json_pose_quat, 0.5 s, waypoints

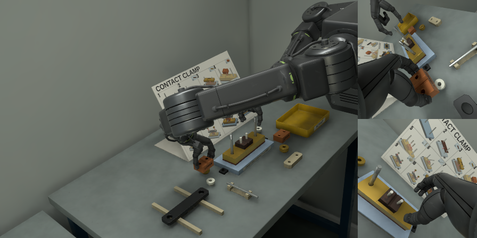R 447 -35 134, 3 0 -100, 100 5 3, 49, tips 13 8 105, 20 71 106, 5 70 105, -9 34 56, -18 33 50. L 470 200 91, 0 3 -100, 1 100 3, 48, tips 14 -7 104, 20 -68 105, 6 -68 105, -9 -36 47, -18 -35 43. Base. Camera -260 971 832, 64 -60 -48, -72 -68 -11
{"right": {"position": [0.447, -0.035, 0.134], "rotation": [0.009, 0.690, 0.724, 0.010], "gripper": 0.049, "thumb": [0.013, 0.008, 0.105], "index": [0.020, 0.071, 0.106], "middle": [0.005, 0.070, 0.105], "ring": [-0.009, 0.034, 0.056], "little": [-0.018, 0.033, 0.050]}, "left": {"position": [0.470, 0.200, 0.091], "rotation": [0.001, 0.004, 1.000, 0.016], "gripper": 0.048, "thumb": [0.014, -0.007, 0.104], "index": [0.020, -0.068, 0.105], "middle": [0.006, -0.068, 0.105], "ring": [-0.009, -0.036, 0.047], "little": [-0.018, -0.035, 0.043]}, "base": [0.000, 0.000, 0.000]}

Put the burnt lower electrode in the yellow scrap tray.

{"right": {"position": [0.459, -0.005, 0.064], "rotation": [0.014, 0.708, 0.706, 0.012], "gripper": 0.050, "index": [0.020, 0.071, 0.105]}, "left": {"position": [0.470, 0.200, 0.092], "gripper": 0.034, "thumb": [0.016, -0.035, 0.099], "index": [0.019, -0.053, 0.103], "middle": [0.005, -0.054, 0.102], "little": [-0.018, -0.035, 0.042]}}
